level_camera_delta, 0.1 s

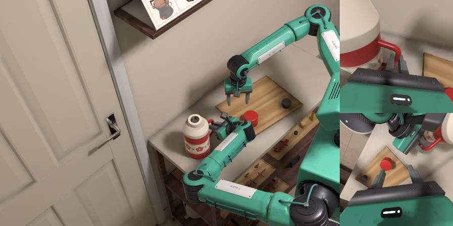R 127 1411 1260, -1 100 0, -100 -1 -2, 66. L 9 1528 1234, -64 48 61, 69 0 72, 12. Base. Camera 1619, -9 75 65, 99 12 0

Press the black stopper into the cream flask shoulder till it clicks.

R551523526500478499500 L500499500500500501495 B500500500
